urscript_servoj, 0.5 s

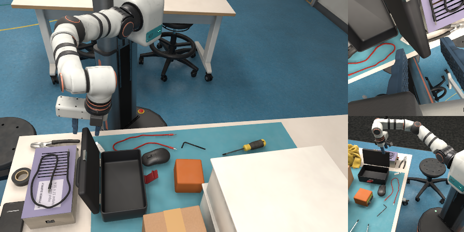R joints -9 108 57 -78 99 -163, 312 -541 979, -18 -5 -98, -74 -65 17, 49. Torso joints 680. Camera 725 -859 1585, -32 62 -72, 82 56 12
servoj([-0.1530, 1.8847, 0.9895, -1.3677, 1.7319, -2.8466])
rq_move(124)
set_torso([0.680])

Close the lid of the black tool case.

servoj([-0.2053, 1.8984, 1.2368, -1.3815, 1.5678, -2.6217])
